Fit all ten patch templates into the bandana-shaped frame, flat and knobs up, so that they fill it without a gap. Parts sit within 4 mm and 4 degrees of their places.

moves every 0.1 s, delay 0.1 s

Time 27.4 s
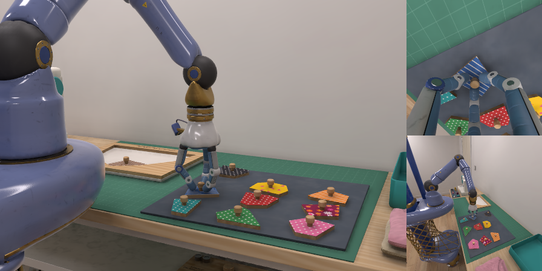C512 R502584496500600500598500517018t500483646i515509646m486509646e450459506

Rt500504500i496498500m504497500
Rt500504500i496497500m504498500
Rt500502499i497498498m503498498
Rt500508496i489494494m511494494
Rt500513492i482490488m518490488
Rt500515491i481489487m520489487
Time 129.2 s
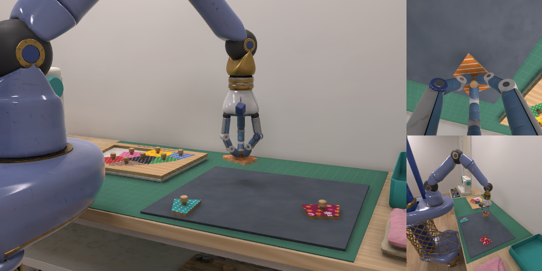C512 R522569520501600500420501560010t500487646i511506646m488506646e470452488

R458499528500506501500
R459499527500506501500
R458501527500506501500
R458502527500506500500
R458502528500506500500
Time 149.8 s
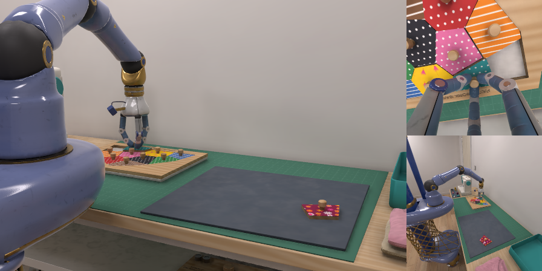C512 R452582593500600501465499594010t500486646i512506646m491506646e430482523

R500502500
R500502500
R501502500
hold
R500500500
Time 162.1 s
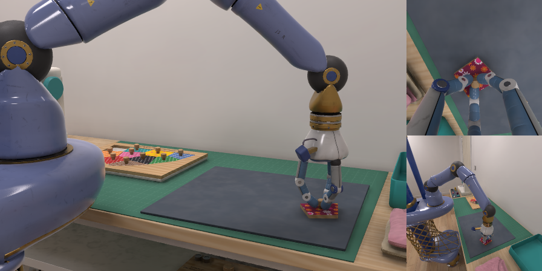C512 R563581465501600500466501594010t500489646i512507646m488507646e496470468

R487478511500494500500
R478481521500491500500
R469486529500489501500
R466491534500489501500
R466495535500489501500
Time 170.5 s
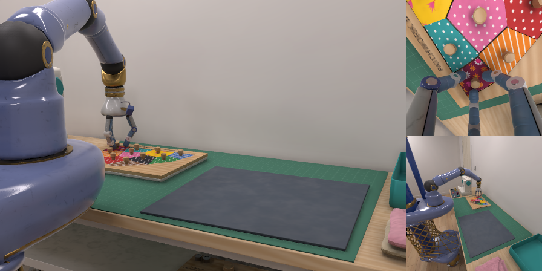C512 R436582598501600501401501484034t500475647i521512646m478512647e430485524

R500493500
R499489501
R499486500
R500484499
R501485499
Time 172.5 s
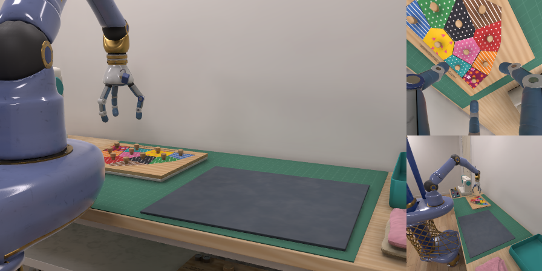C512 R443555580500600501401500517108t500438647i553531647m447531647e431455507

R514480468499516500500t500482499i516509499m484509499e497474477
R513483467499517500500t500487499i513507499m488507499
R512486468499517500500
R511489471499515500500t500497500i503502500
R511492475499513500500
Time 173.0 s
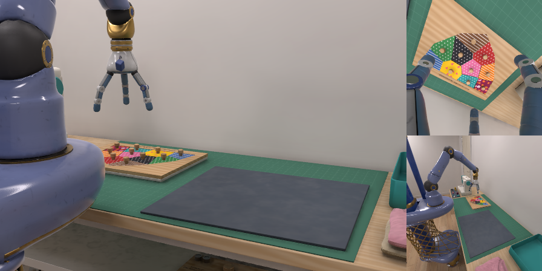C512 R450546563500600501411500546142t500419646i571541646m429541646e430442495

R509495481499510500500
R508496485499508500500
R505498488499507500500
R503499490499506500500
R502500492499504500500
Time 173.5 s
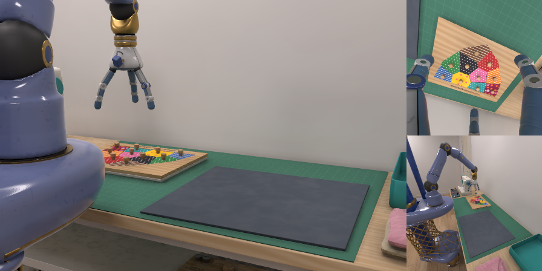C512 R453545555500600500419500559142t500418647i571541647m429541646e430439489

R502499494499503500500
R502499496
R501499498500501500500
hold
hold
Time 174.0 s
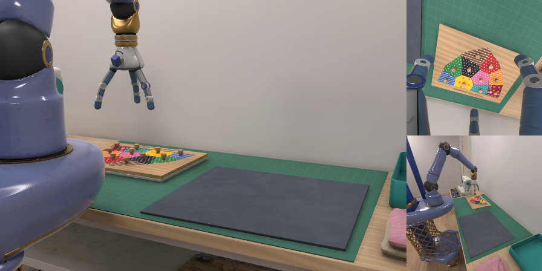C512 R454544553500600500421500562142t500418647i571541647m429541646e430438488

R500500500
hold
hold
hold
hold
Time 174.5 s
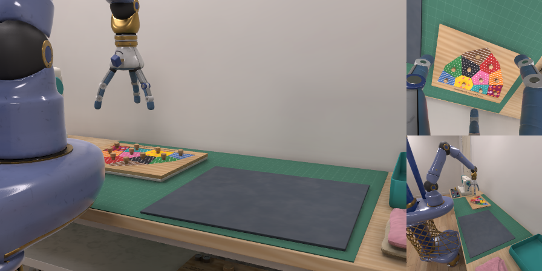C512 R454544553500600500421500562142t500418647i571541647m429541646e430438488

hold
hold
hold
hold
hold
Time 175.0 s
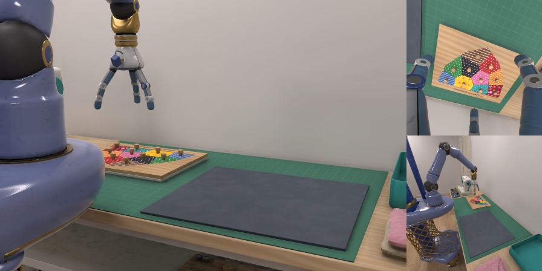C512 R454544553500600500421500562142t500418647i571541647m429541646e430438488

done
